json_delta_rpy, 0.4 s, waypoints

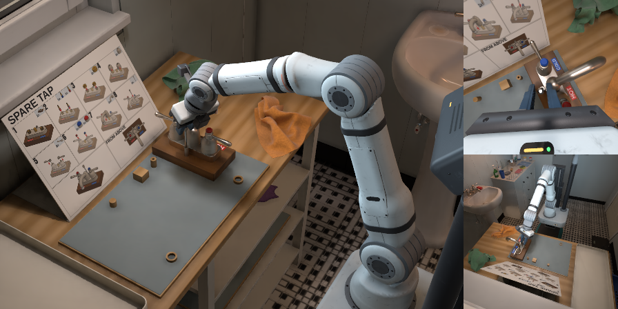R 653 -60 137, 42 -15 -89, -35 -93 -2, 22. Base. Camera -123 968 1215, 39 -63 -67, -84 -54 1

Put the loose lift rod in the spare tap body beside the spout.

{"arm": {"position": {"x": -10.9, "y": 0.7, "z": 41.4}, "rotation": {"roll": 0.3, "pitch": 1.1, "yaw": 0.0}, "grip": 0.46}}
